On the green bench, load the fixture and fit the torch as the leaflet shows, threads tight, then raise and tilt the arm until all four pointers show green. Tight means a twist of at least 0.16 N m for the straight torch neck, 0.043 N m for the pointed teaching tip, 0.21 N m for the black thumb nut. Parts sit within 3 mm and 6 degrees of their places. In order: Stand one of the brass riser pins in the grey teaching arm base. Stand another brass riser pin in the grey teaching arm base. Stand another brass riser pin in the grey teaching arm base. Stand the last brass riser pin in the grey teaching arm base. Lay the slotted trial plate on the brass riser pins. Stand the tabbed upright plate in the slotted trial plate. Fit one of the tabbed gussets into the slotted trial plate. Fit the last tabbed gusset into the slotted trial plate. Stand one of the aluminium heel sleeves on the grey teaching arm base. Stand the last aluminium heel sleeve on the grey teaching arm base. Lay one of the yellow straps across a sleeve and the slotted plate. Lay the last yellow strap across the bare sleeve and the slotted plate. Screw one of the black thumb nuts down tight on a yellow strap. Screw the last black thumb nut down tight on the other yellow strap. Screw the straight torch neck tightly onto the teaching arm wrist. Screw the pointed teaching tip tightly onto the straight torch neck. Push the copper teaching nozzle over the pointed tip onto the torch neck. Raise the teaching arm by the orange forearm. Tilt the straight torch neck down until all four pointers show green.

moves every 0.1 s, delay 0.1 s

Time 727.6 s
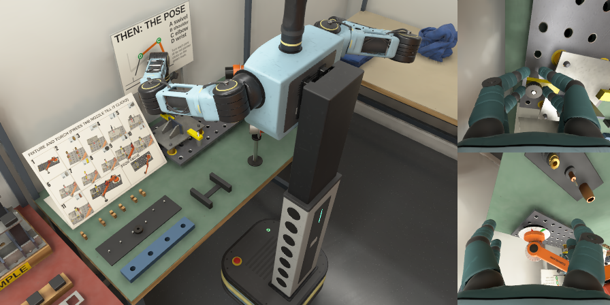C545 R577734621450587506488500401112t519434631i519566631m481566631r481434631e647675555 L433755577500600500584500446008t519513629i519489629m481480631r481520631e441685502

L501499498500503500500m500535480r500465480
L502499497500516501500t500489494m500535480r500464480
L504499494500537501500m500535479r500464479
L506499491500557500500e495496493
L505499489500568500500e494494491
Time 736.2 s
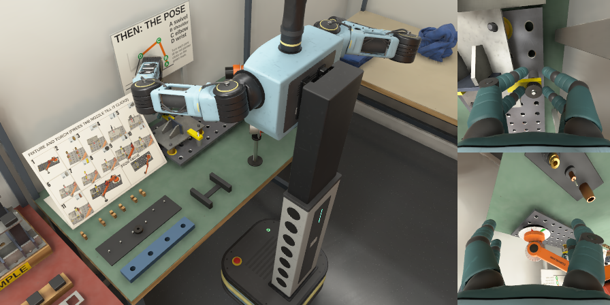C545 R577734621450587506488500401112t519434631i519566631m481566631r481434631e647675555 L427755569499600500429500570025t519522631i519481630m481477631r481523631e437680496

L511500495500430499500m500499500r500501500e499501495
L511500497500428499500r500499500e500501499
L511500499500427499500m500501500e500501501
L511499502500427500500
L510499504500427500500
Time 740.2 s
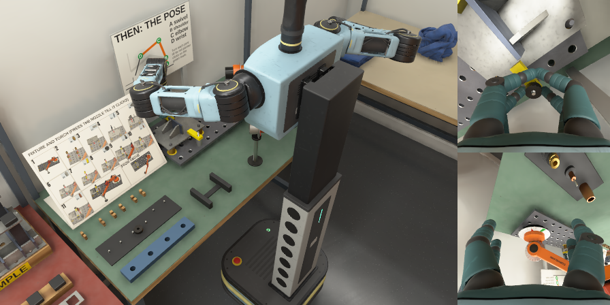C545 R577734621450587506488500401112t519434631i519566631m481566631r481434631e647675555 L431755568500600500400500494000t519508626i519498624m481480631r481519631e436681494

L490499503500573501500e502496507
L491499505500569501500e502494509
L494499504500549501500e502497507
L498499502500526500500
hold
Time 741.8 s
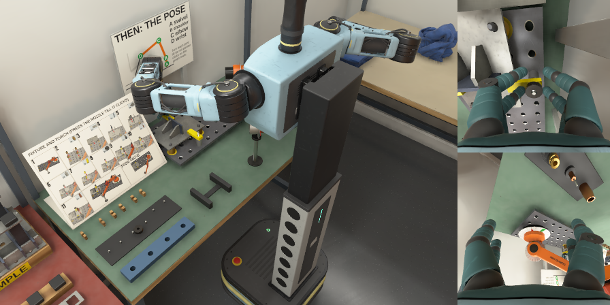C545 R577734621450587506488500401112t519434631i519566631m481566631r481434631e647675555 L427755569500600500429500570027t519523631i519480630m481477631r481524631e437680496

L510500495500430499500
L511500497500428499500m500501500r500499500
L512500500500428499500
L511500502500427500500
L510499505500427500500e503502506
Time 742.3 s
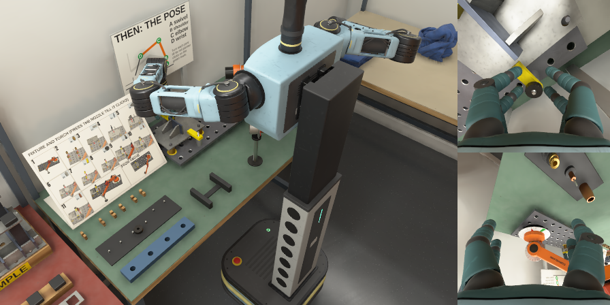C545 R577734621450587506488500401112t519434631i519566631m481566631r481434631e647675555 L432755568500600500402500478035t519525631i519475631m481474631r481526631e436681494

L508499506500427500500e504502508
L507499508500428500500e505502509
L505500509501428500500e505504510
L503500510501428500500e506505510
L499499510501427500500e506504510
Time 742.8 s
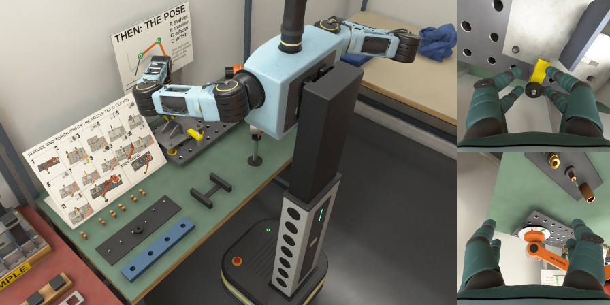C545 R577734621450587506488500401112t519434631i519566631m481566631r481434631e647675555 L435755572499600500472500404035t519525631i519475631m481474631r481525631e438683497

L497499510501428499500e506504511
L495500508500428500500e506503510
L494500507500432500500
L495499504500451500500
L497499502501474500500
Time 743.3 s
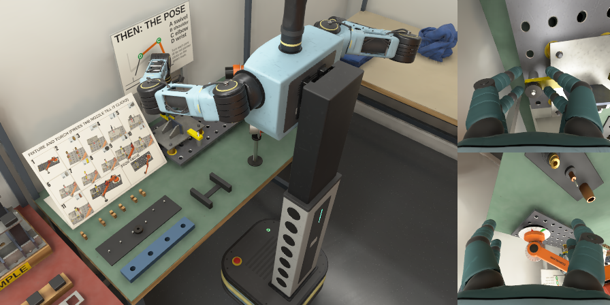C545 R577734621450587506488500401112t519434631i519566631m481566631r481434631e647675555 L434755576500600499570500429035t519525631i519475631m481474631r481525631e441684501

hold
hold
hold
L500500498t499494500i500506500m500507500r500493500
Li500505500m500505500r500495500
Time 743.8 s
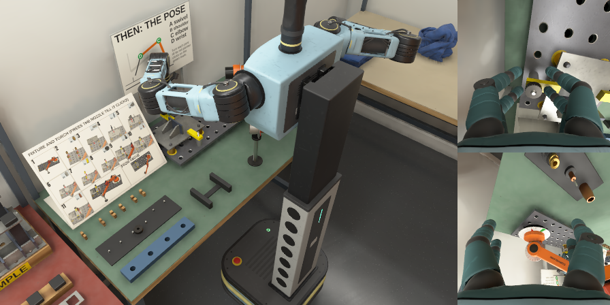C545 R577734621450587506488500401112t519434631i519566631m481566631r481434631e647675555 L433755577500600500584500447034t519525631i519475631m481474631r481525631e441685502

L501500498500501500500t500492498i500512497m500512497r500488497
Lt500484494i500525490m500525490r500475490
Lt500477489i500535481m500537480r500464480
L500499499500501500500t500480490i500530482m500538478r500463478
L500499498500502500500t500489494i500517489r500464479
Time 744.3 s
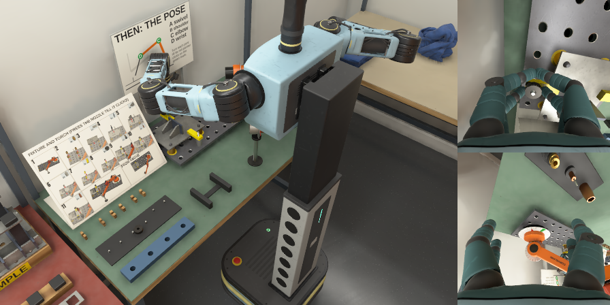C545 R577734621450587506488500401112t519434631i519566631m481566631r481434631e647675555 L433755577500600500584500446000t518508626i519497624m481480631r481519631e441685502

L501499498500506500500m500537479
L503499496500523500500
L505499493500543501500
L506499491500558500500e496497493
L505499489500564500500e494493492
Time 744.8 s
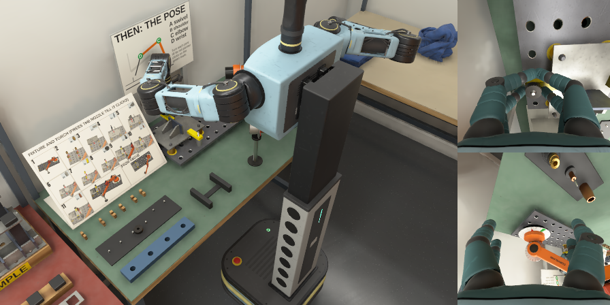C545 R577734621450587506488500401112t519434631i519566631m481566631r481434631e647675555 L434755576499600500563500422000t518508626i519498624m481480631r481519631e440685501

L503499489500565500500
L501499488500566500500
L499499488500566500500
L498499489500566500500
L496499490500565500500
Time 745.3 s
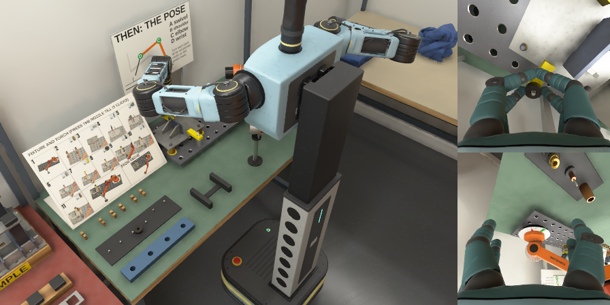C545 R577734621450587506488500401112t519434631i519566631m481566631r481434631e647675555 L435755571500600501472500404000t518508626i519498624m481481631r481519631e438683497

L494499491499565500500m500536479e497494495
L492499492499566500500e498494497
L492499494500564501500e498495498
L493499495500552501500e498495498
L495499497500539500500
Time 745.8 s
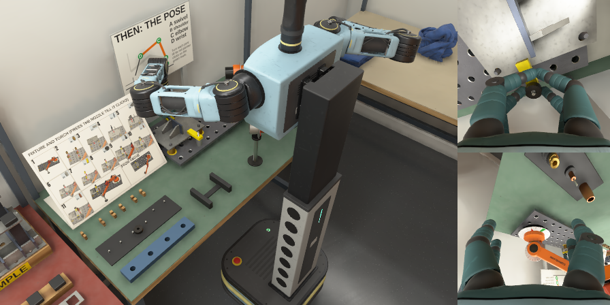C545 R577734621450587506488500401112t519434631i519566631m481566631r481434631e647674555 L432755568500600500406500467000t518508626i519498624m481481631r481519631e436682494

L496499498500530500500
L497499499500525500500
L498499499500520501500
L498499499500514500500
L501499499500496500500
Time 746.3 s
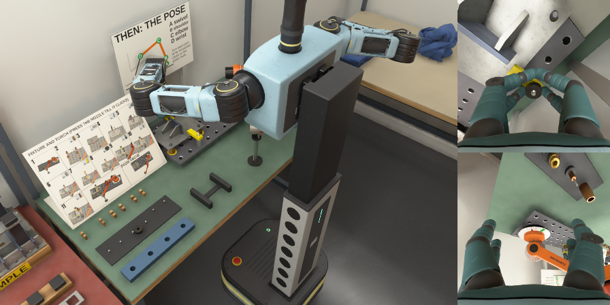C545 R577734621450587506488500401112t519434631i519566631m481566631r481434631e647675555 L430755568500600500400500506000t518508626i519498624m481481631r481519631e436681494

hold
hold
hold
hold
L500499499501504500500
L500499499501508500500
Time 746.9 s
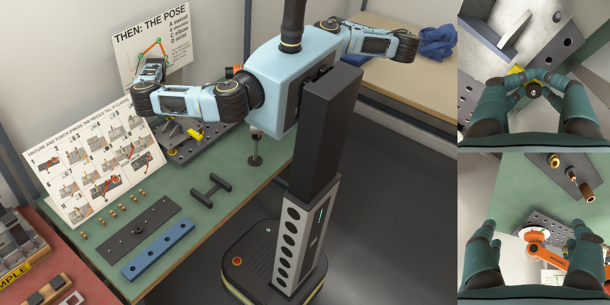C545 R577734621450587506488500401112t519434631i519566631m481566631r481434631e647675555 L431755568500600500400500500000t518508626i519498624m481481631r481519631e436681494

L499499499500511500500
L499499499500511500500
L500499499500509500500
hold
hold
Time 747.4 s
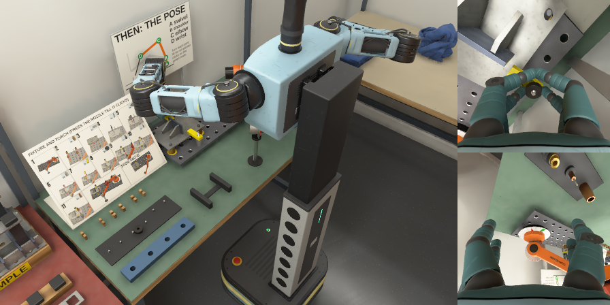C545 R577734621450587506488500401112t519434631i519566631m481566631r481434631e647675555 L430755568500600500401500512000t518508626i519498624m481481631r481519631e436681494

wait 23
Lt500490495i500515491m500535480r500465480
Lt500497499i500505497m500525488r500474488
Lt500510503i500488504m500506497r500494497
L501496499t500518505i500477507m500493500r500507500
L501482499t500518504i500477506m500492500r500508500
L501466496500500500500i500483504m500491501r500508500
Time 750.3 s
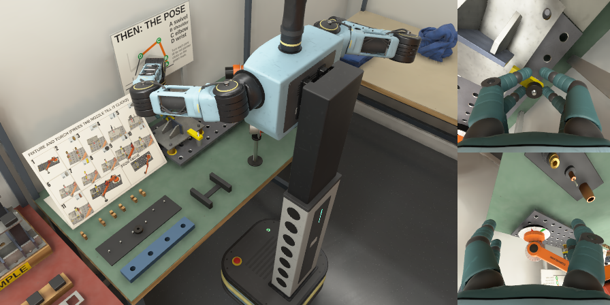C545 R577734621450587506488500401112t519434631i519566631m481566631r481434631e647675555 L430755568500600500401500514018t518520630i519485629m481479630r481523631e436681494

L504456484500495500500m500495501r500504501e490479481
L508455469500489500500t500501500r500501500e487478468
L514467450500483499500m500501500e486482451
L519480436500477499500m500501500r500499500
L522490428499474499500
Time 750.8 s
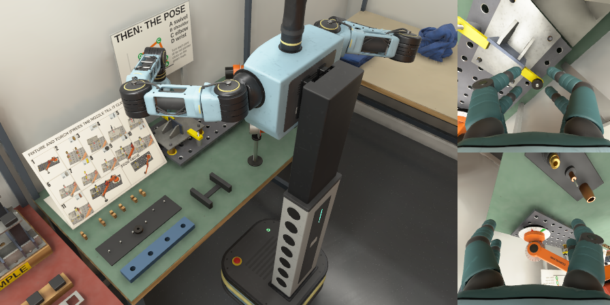C545 R577734621450587506488500401112t519434631i519566631m481566631r481434631e647674555 L433739558499600501400499501038t518527631i519473631m481472631r481528631e432673484

L523494425499472499500
L521497423499471498500
L517498423499469498500
L512500422499466498500
L507502421498463499500
